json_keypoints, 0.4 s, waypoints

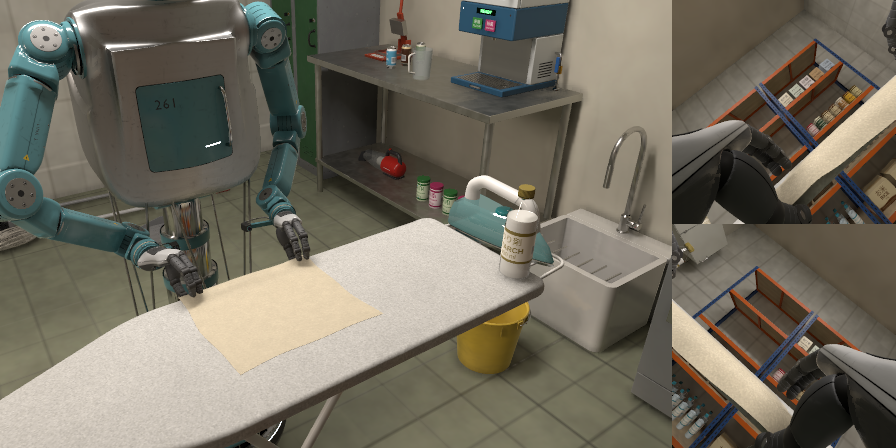R 361 -120 880, 75 14 -64, 63 11 77, 51, tips 15 14 124, 21 80 125, 4 81 125. L 361 132 877, 75 -14 -64, -63 11 -77, 46, tips 15 -18 124, 21 -78 125, 5 -81 125. Camera 1356 -431 1564, -74 49 -46, 56 83 0
{"right": {"points": [270.6, -136.5, 956.7, 338.4, -124.2, 852.2, 383.6, -116.3, 906.9], "thumb": [15.1, 14.1, 124.3], "index": [21.0, 79.7, 125.3], "middle": [4.5, 81.4, 125.2]}, "left": {"points": [270.9, 148.6, 954.5, 340.4, 135.6, 852.0, 382.2, 128.1, 902.6], "thumb": [15.4, -18.1, 124.2], "index": [21.1, -77.7, 125.4], "middle": [4.6, -80.7, 125.1]}}

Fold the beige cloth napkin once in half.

{"right": {"points": [267.2, -137.8, 959.9, 339.2, -124.6, 860.4, 376.0, -118.2, 904.9], "thumb": [15.3, 21.1, 124.4], "index": [20.9, 72.3, 125.3], "middle": [4.5, 74.2, 125.2]}, "left": {"points": [267.5, 149.5, 958.6, 338.4, 136.3, 858.0, 377.0, 129.3, 904.5], "thumb": [15.4, -21.8, 123.8], "index": [21.1, -73.6, 124.9], "middle": [4.6, -77.8, 125.1]}}
